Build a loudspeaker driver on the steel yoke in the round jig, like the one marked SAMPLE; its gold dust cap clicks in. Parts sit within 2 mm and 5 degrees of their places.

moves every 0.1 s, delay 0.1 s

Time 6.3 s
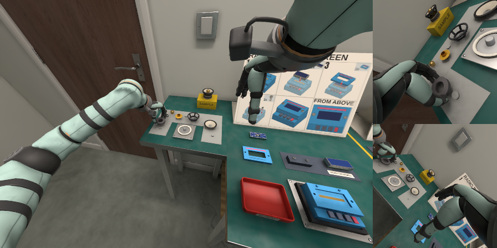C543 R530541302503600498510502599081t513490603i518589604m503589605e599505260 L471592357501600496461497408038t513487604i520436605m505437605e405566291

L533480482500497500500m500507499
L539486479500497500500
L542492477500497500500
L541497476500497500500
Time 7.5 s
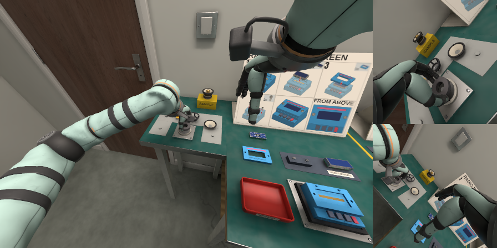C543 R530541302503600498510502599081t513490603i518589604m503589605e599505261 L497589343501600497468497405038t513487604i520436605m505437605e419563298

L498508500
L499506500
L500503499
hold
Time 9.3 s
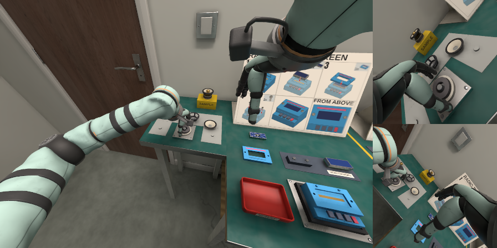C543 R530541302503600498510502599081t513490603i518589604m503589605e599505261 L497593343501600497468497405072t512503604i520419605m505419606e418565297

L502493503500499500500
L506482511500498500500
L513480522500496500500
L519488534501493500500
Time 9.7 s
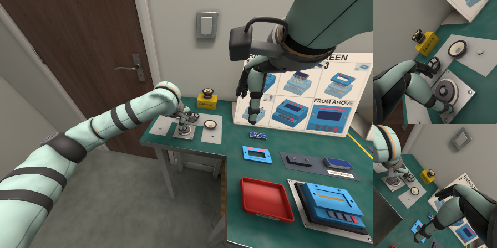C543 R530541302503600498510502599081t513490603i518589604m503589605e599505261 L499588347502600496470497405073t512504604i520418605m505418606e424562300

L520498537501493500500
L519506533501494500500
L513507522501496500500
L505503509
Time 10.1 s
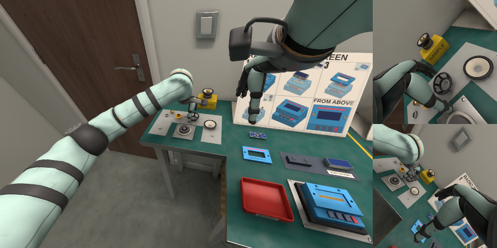C543 R530541302503600498510502599081t513490603i518589604m503589605e598505260 L508589363501600495479496402073t512503604i520418605m505418605e439560302

L500499501502499500500
hold
hold
L498503499
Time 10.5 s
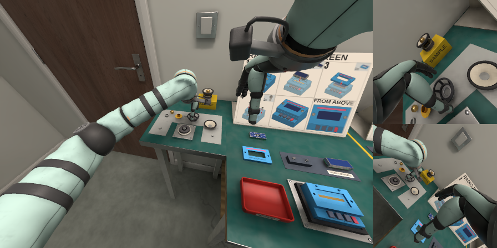C543 R530541302503600498510502599081t513490603i518589604m503589605e599505261 L508589364501600497481497402073t512503604i520418605m505418605e439560302

L497507499
L498507499
L498505499
hold
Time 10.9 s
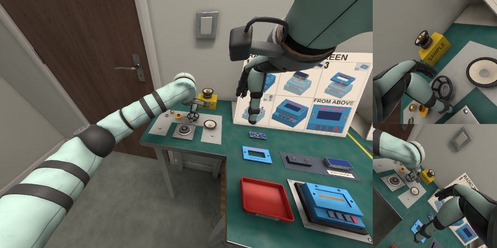C543 R530541302503600498510502599081t513490603i518589604m503589605e599505260 L508592364501600497480497402073t512503604i520418605m505418605e438562301

hold
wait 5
Lt500495500i500505500m500504500
hold
Lt500495500i500505500m500504500
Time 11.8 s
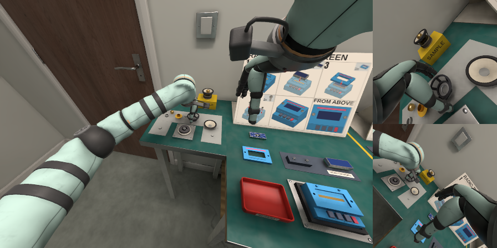C543 R530541302503600498510502599081t513490603i518589604m503589605e599505260 L507593364501600497481497402066t513500605i520422605m505421605e438562301

Lt500495500i500505500m500505500
Lt500495500i500505500m500505500
Lt500495500i500505500m500505500
Lt500495500i500505500m500505500
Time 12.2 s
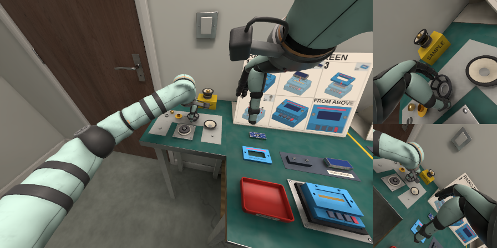C543 R530541302503600498510502599081t513490603i518589604m503589605e599505260 L507593364501600497481497402055t513495604i520428605m505426605e438562301

Lt500495500i500505500m500505500
Lt500501500i499500500m500505500
Lt500497500i499501500m500501499
Lt501492500i499503500m500502499
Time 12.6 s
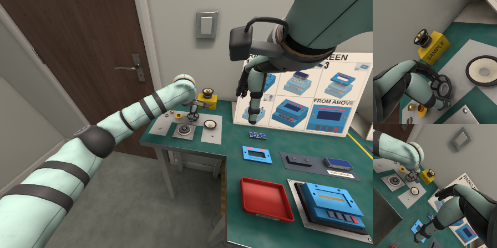C543 R530541302503600498510502599081t513490603i518589604m503589605e599505260 L507593364501600497481497402053t513494604i520429605m505429605e438562301

Lt501487499i500505500m500503499
Li500506500m500504500
Lt500488500i500507500m500506500
L499496499
L499491499
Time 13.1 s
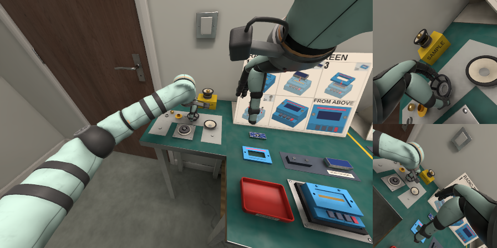C543 R530541302503600498510502599081t513490603i518589604m503589605e599505260 L507592364501600497480497402051t513493605i520430605m505429606e438562301

L498484495500503500500t500488499m500506499
L495478490500508500500
L491477482500512500500
L486481472500515500500
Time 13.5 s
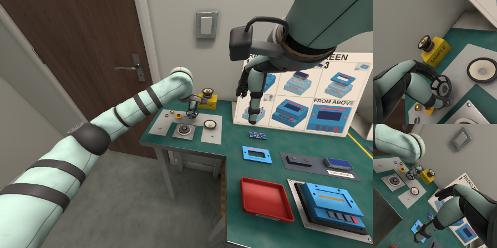C543 R530541302503600498510502599081t513490603i518589604m503589605e599505260 L505585360501600497470498405051t512493605i520430606m505429606e433559301

L483487466499516500500
L482493465499516500500
L486499470499514500500
L491506479499510500500
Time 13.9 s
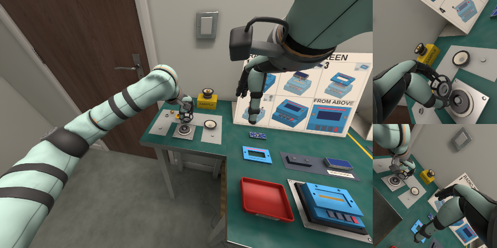C543 R530541302503600498510502599081t513490603i518589604m503589605e599505261 L498582346500600498449498414051t512493605i521430606m505429606e420561299

L495507488499505500500
L498503495499502500500
hold
hold
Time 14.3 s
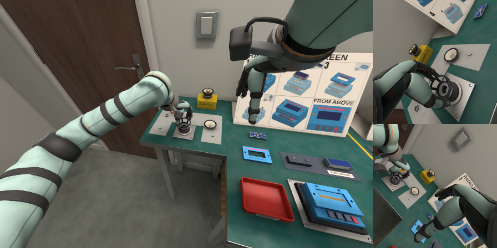C543 R530541302503600498510502599081t513490603i518589604m503589605e599505260 L497584343500600497445498417051t512493605i521430606m505429606e417563297

L501502497
L501506497
L501506498
L501505499
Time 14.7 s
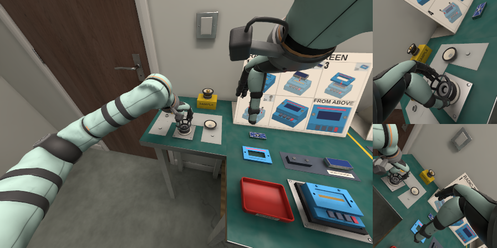C543 R530541302503600498510502599081t513490603i518589604m503589605e599505261 L497587342500600497445497417051t512493605i521430606m505429606e417564297

L500503499
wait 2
Lt501494500i499503500m500503500
Lt500501500i499500500m500501500
Li500499500m500499500
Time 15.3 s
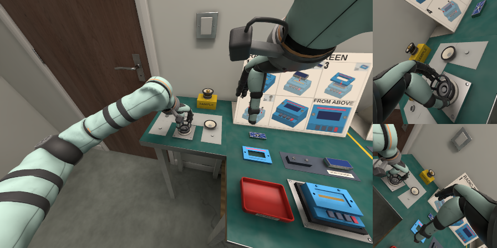C543 R530541302503600498510502599081t513490603i518589604m503589605e599505261 L497588343500600497445497417051t512493605i520429606m505429606e417565297

Lt500501500i500498500m500498500
L500499498t500502500i501498500m500497500
Lt500503500i500497500m500497500
L500498499t500508500i500492500m500492500
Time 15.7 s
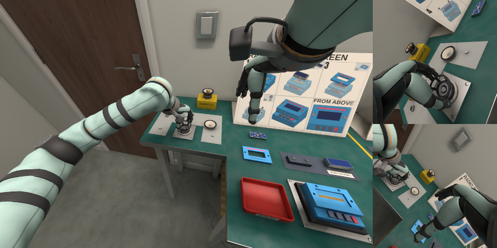C543 R530541302503600498510502599081t513490603i518589604m503589605e599505261 L497588342500600497445497417057t512496605i521427606m505426606e417565297

Lt500506500
hold
hold
L500496499
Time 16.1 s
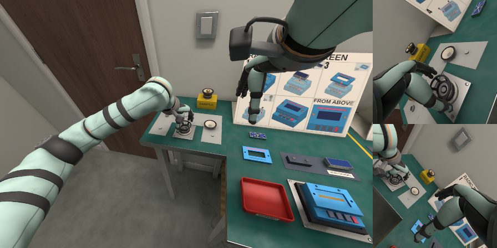C543 R530541302503600498510502599081t513490603i518589604m503589605e599505261 L497588342500600497445497417070t512502605i520420606m505419606e417565297

L500492499
L500488499
L499485499
L499487499
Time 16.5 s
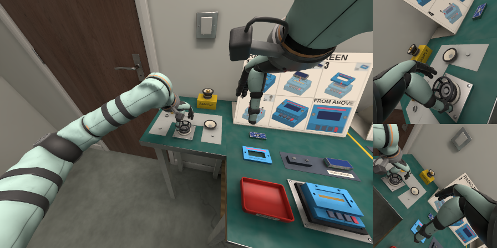C543 R530541302503600498510502599081t513490603i518589604m503589605e599505261 L497583342500600497445497417070t512502605i520420606m505419606e417562298

L500493498
hold
hold
L497495510500498500500t501498500i500502500m500502500
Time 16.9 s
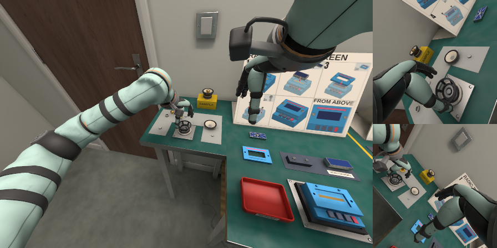C543 R530541302503600498510502599081t513490603i518589604m503589605e599505261 L497582342500600497445497417070t512502605i520420606m505419606e417561298

L493492522499495501500t501492500i500507500m500508500
L490495531499494501500t500488500i500511500m500511500
L488501536499493501500t500489500i500511500m500511500
L487508538499493501500t500489500i500511500m500512500
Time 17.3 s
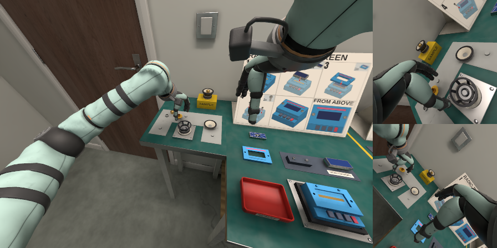C543 R530541302503600498510502599081t513490603i518589604m503589605e599505261 L493581356499600494452494412050t513492605i520430606m505429606e421559299

L487514536500493501500t500490500i500512500m500512500
L491520525500494500500t500490500i500512500m500513500
L495522514501496500500t500490500i500506500m500506500
L497514506t500495500i500506500m500506500
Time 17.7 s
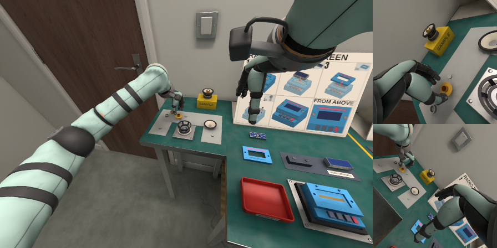C543 R530541302503600498510502599081t513490603i518589604m503589605e599505260 L489590368499600493460493409025t513481605i520443606m505443606e426562300

L499504501t501492498i499507499m500506498
Lt500499500i500503500m500503500
L500498498500500500500t500493498i499504498m500504498
Lt501483495i499508497m500508497
